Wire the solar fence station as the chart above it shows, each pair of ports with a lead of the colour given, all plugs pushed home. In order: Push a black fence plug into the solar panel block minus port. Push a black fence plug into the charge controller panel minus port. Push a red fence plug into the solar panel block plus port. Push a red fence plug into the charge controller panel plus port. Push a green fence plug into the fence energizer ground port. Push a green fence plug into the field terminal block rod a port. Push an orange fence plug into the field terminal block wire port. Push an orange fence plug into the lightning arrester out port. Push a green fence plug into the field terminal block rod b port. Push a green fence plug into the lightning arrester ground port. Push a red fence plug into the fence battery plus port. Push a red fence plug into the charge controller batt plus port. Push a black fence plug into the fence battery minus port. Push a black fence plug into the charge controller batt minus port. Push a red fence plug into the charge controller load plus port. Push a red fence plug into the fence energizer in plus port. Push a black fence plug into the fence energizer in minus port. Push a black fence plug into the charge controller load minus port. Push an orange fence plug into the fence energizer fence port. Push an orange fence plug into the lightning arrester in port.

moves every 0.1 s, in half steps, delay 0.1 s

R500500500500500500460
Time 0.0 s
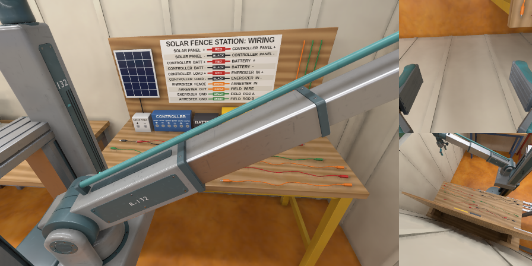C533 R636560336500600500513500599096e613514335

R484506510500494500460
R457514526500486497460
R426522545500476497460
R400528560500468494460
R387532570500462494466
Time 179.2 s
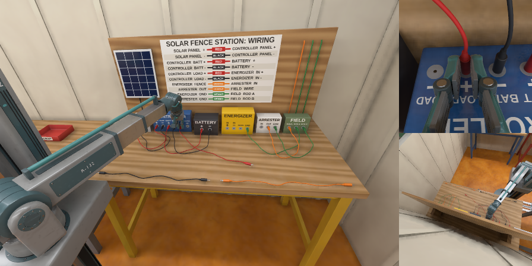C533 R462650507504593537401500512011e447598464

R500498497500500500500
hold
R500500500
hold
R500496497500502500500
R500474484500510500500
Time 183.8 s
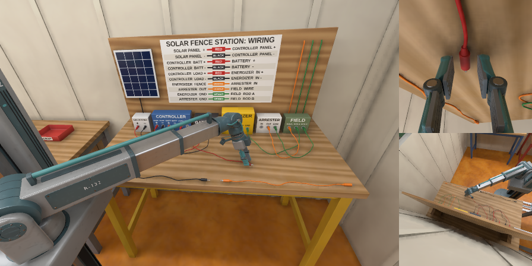C533 R550658429534593483544500590028e510605425

hold
R500500500500500500472
hold
hold
hold
hold
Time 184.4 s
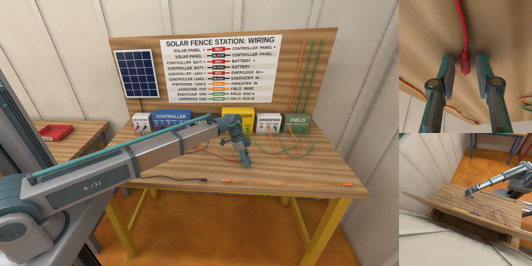C533 R550659429534593483544500590021e510606425

hold
hold
hold
hold
hold
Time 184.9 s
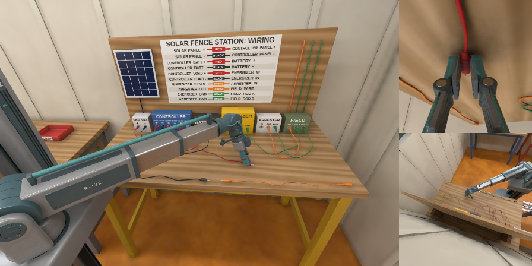C533 R550659429534593483544500590011e510606425

R499472507500490500500
R497446513500480500500
R492424519500466500500
R487420525500458500500
R484436534500454500500
R482456540501452498500
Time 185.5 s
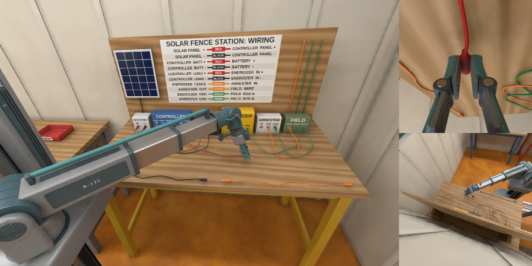C533 R549649432536593489530500595011e508597424

R481476544500452500500
R480490546500450500500
R478496547500450500500
R479498550500450500500
R479498550502450501500
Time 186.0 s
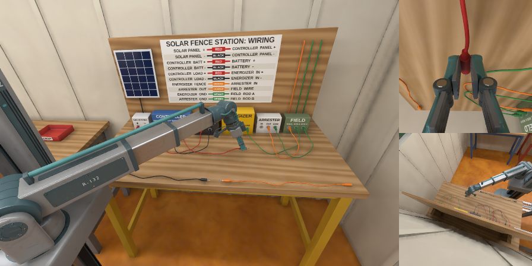C533 R545644440538593500500500600011e504592426

R480498551502452501500
R479498550502452501500
R479498550501452498500
R479498550501450498500
R481498550500450500500
